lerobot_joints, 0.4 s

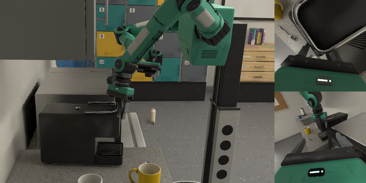R joints 75 10 -110 122 -18 -54 -86, 397 213 286, 45 87 -21, 89 -46 0, 110. L joints -50 133 10 111 -97 38 -82, 535 453 187, 18 17 -97, 68 -74 0, 71. Torso joints 865. Camera 609 1751 712, -12 -94 -31, -99 11 4
{"right_j1.pos": 74.9, "right_j2.pos": 9.6, "right_j3.pos": -110.2, "right_j4.pos": 122.4, "right_j5.pos": -17.8, "right_j6.pos": -54.3, "right_j7.pos": -86.1, "right_grip.pos": 100, "left_j1.pos": -50.0, "left_j2.pos": 132.9, "left_j3.pos": 10.1, "left_j4.pos": 110.7, "left_j5.pos": -97.3, "left_j6.pos": 38.2, "left_j7.pos": -82.3, "left_grip.pos": 65, "t1.pos": 865.1}

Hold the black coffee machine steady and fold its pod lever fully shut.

{"right_j1.pos": 74.9, "right_j2.pos": 9.8, "right_j3.pos": -110.2, "right_j4.pos": 122.5, "right_j5.pos": -17.9, "right_j6.pos": -54.1, "right_j7.pos": -86.1, "right_grip.pos": 100, "left_j1.pos": -49.2, "left_j2.pos": 128.5, "left_j3.pos": 8.7, "left_j4.pos": 103.8, "left_j5.pos": -91.9, "left_j6.pos": 34.5, "left_j7.pos": -107.0, "left_grip.pos": 64, "t1.pos": 865.3}
